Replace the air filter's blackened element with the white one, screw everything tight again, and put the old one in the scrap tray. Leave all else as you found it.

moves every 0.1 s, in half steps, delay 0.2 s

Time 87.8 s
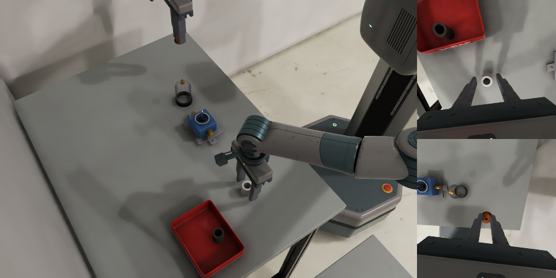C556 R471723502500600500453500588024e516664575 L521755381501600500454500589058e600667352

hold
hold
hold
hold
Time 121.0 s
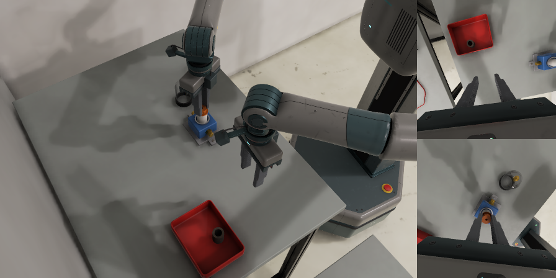C556 R489736438501600500566499575024e513668520 L521718372501600500454500589048e604650352

R500496497500652500500
R500496497500654500500
R500496497500654500500
R498496499499654502500
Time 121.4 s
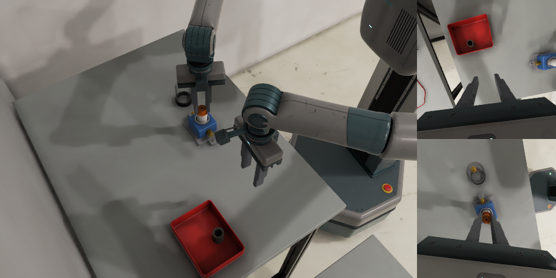C556 R490736438501600500600499510024e513667520 L521718372501600500454500589048e604650352

R497496498499652502500
R497496498499652502500
R497496498500652503500
R497496500500654503500
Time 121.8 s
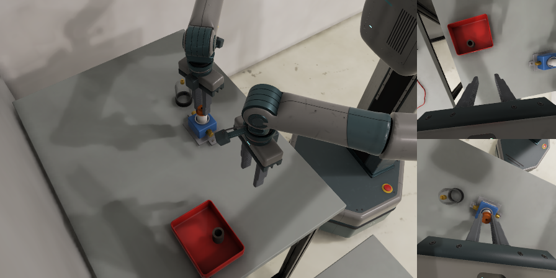C556 R490736437501600500565499424024e513666520 L521718372501600500454500589048e604650352

R497496500500654503500
R497496500500654503500
R497496500500652503500
R496496502502652501500e505484491
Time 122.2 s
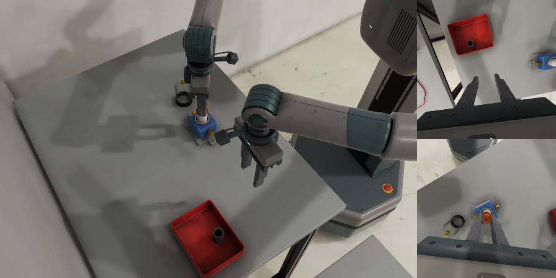C556 R490736437501600500485500401024e513665520 L521718372501600500454500589048e604650352

R496496502502652501500
R498496503502646501500
R498496503502606501500
hold
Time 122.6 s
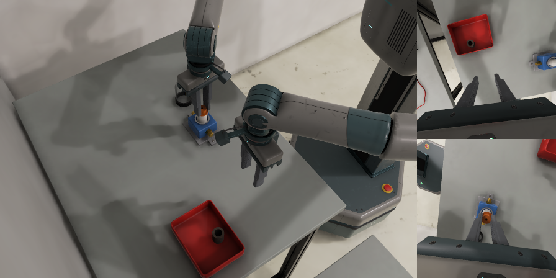C556 R490736437500600500415500447024e513663519 L521718372501600500454500589048e604650352

hold
R499496504500508500500
hold
hold
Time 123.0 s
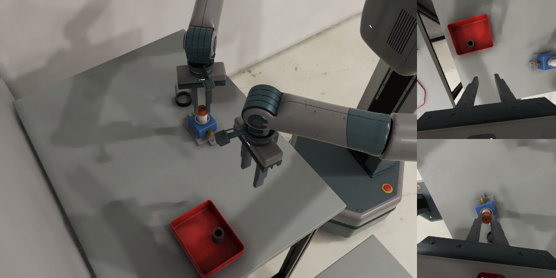C556 R490736437500600500401500490024e513662519 L521718371501600500454500589048e604650352

hold
R499496504500500500519
hold
hold
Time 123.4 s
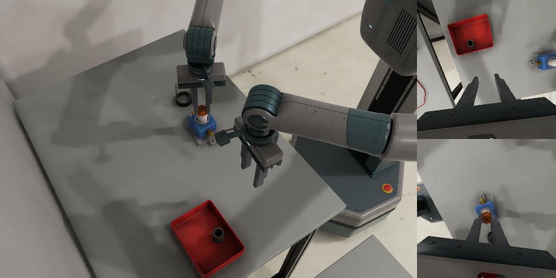C556 R490736437500600500400500491024e513662519 L521718371501600500454500589048e604650352

hold
R502498501500474500500
R502498501500430500500
R502498501500388500500
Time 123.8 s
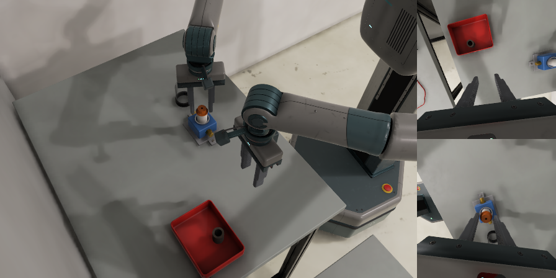C556 R489736437500600500400500491043e513662519 L521718372501600500454500589048e604650352

R503498502500364500500
R503500502500356500500
R503500502500352500500
R502498501499352502500
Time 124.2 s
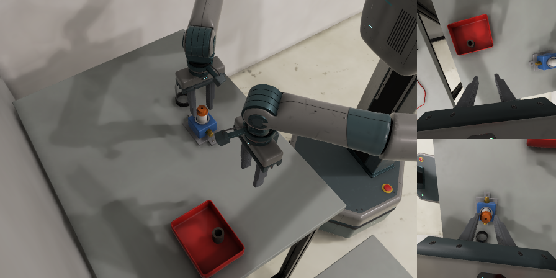C556 R489736437500600500411500454043e513663519 L521718372501600500454500589048e604650352

R502498501499352502500
R502498501499352502500
R503498502500352500500
R503498502500352500500
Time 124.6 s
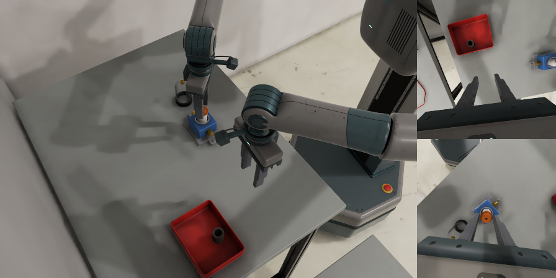C556 R489736437500600500474500403043e513665520 L521718372501600500454500589048e604650352

R503498502500352500500
R502498501500352500500
R502500501500352500500
R502498501500350500500
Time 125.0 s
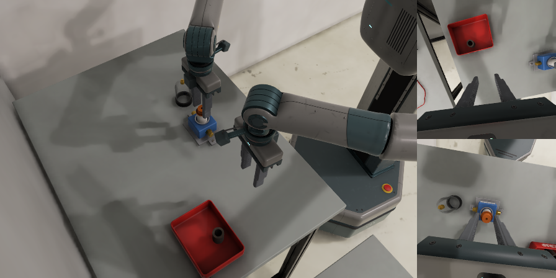C556 R490736437500600500562500422043e513666520 L521718372501600500454500589048e604650352

R502498501500350500500
R502496501500352500500
R503498502500352500500
R502498504500352500500e501504493
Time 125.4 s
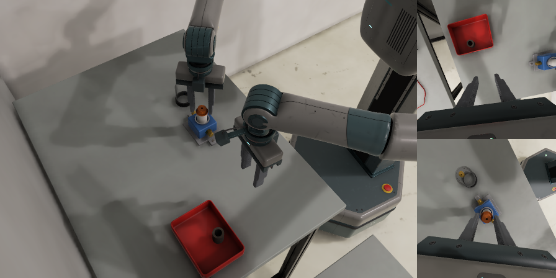C556 R490736437500600500600500494043e513668520 L521718372501600500454500589048e604650352

R502498504500352500500
R500498503500352500500
R502498501500352500500
R503498500500352500500
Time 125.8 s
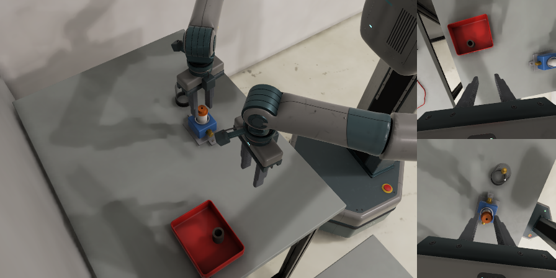C556 R490736437500600500578500562043e513668520 L521718372501600500454500589048e604650352

R503498500500352500500
R504498501500368500500
R503498502500398500500
R503498502500434500471
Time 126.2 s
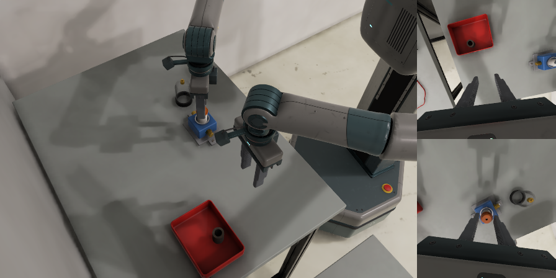C556 R489736437500600500496500600043e513669519 L521718372501600500454500589048e604650352

R500498503500466500500
hold
hold
R502498501500522500500
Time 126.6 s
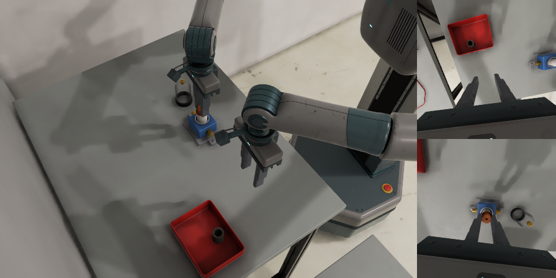C556 R490736437500600500451500587025e513670520 L521718372501600500454500589048e604650352

R502498501500566500500
R502498501500608500500
R502498501500634500500
R502498501500642500500e502492494
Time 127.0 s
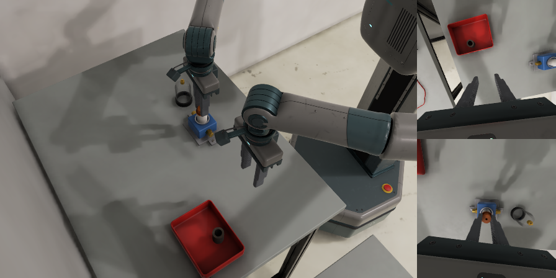C556 R490736437500600500460500592024e513670519 L521718372501600500454500589048e604650352

R502498501500644500500
R502498501500644500500
R502498501500646500500
R502498501500646500500
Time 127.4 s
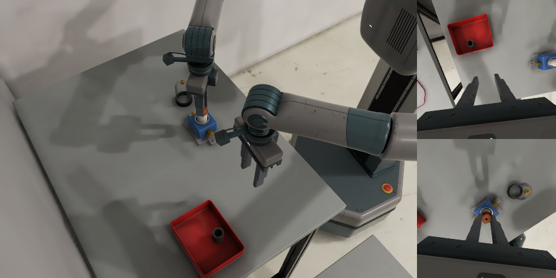C556 R490736437501600500535500594024e513668520 L521718372501600500454500589048e604650352

R502496501500646500500
R502498501500644500500
R502498501500644500500
R502498501500644500500
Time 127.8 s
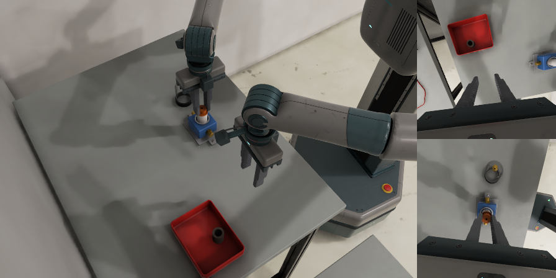C556 R490736437500600500592500539024e513668520 L521718372501600500454500589048e604650352

R502498501500646500500
R502498501500646500500
R502498501500646500500
R500498500500646500500
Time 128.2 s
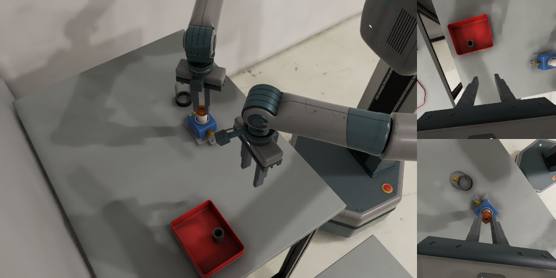C556 R490736437500600499592500460024e513667520 L521718372501600500454500589048e604650352

R499496502500646500500
R499496502500644500500
R499496502500644500500e502492491
R500496503500636500500
